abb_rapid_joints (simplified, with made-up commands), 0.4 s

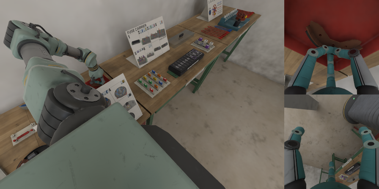R joints -10 123 25 108 -91 110 83, 362 -404 459, 0 0 -100, 0 100 0, 142, tips 0 -82 147, 71 41 147, -71 41 147. L joints 47 96 -95 84 -93 45 139, 228 684 42, 6 6 -100, -97 26 -4, 0, tips 0 7 142, 5 2 141, -8 -9 145. Torso joints 490. Base. Head 48 54. Camera 72 56 676, 39 44 -81, 74 -67 0
T_ROB_R: MoveAbsJ [-10.2,122.8,24.9,108.3,-91.3,110.2,83.1], v10, fine, tool0;
T_ROB_R: g_MoveTo 142.1;
T_ROB_R: Set_thumb [0.0,-81.8,146.7];
T_ROB_R: Set_index [70.7,40.7,146.7];
T_ROB_R: Set_middle [-70.7,40.7,146.7];
T_ROB_L: MoveAbsJ [46.7,95.6,-94.9,83.9,-93.0,45.0,139.0], v10, fine, tool0;
T_ROB_L: g_MoveTo 0.0;
T_ROB_L: Set_thumb [0.0,6.6,142.1];
T_ROB_L: Set_index [4.7,2.3,141.1];
T_ROB_L: Set_middle [-8.1,-8.9,144.7];
Set_torso [490.0];
Set_base [0.0,0.0,0.0];
Set_head [47.9,54.0];

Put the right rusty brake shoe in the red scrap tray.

T_ROB_L: MoveAbsJ [46.3,95.1,-95.3,83.5,-92.6,44.1,139.2], v20, fine, tool0;
T_ROB_L: g_MoveTo 26.3;
T_ROB_L: Set_thumb [0.0,-13.3,128.3];
T_ROB_L: Set_index [-21.4,12.7,117.4];
T_ROB_L: Set_middle [22.2,13.0,115.1];
Set_base [0.2,0.0,0.0];
